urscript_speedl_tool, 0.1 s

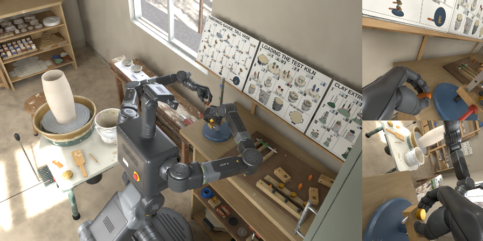R 179 1204 1325, 22 89 39, -88 1 47, 28, tips 14 27 124, 24 71 125, 6 68 125, -11 43 56, -22 42 51. L 156 1212 1508, 28 58 -76, -94 1 -35, 9, tips 15 -35 124, 24 -58 125, 6 -61 126, -10 -42 59, -21 -40 54. Base. Camera 1315, 0 67 74, 100 0 0

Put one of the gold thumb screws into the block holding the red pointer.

speedl(in_tool([-0.011, -0.008, -0.002, -0.84, -0.05, -1.56]), a=5) # right
rq_move(187) # right
set_thumb([0.000, 0.000, 0.000]) # right
set_index([0.000, -0.012, 0.000]) # right
set_middle([0.000, 0.000, 0.000]) # right
set_ring([0.000, 0.000, 0.000]) # right
set_little([0.000, 0.000, 0.000]) # right
speedl(in_tool([0.000, 0.000, 0.000, 0.00, 0.00, 0.00]), a=5) # left
rq_move(255) # left
set_thumb([0.000, 0.000, 0.000]) # left
set_index([0.000, 0.000, 0.000]) # left
set_middle([0.000, 0.000, 0.000]) # left
set_ring([0.000, 0.000, 0.000]) # left
set_little([0.000, 0.000, 0.000]) # left
set_base([0.000, 0.000, 0.00])
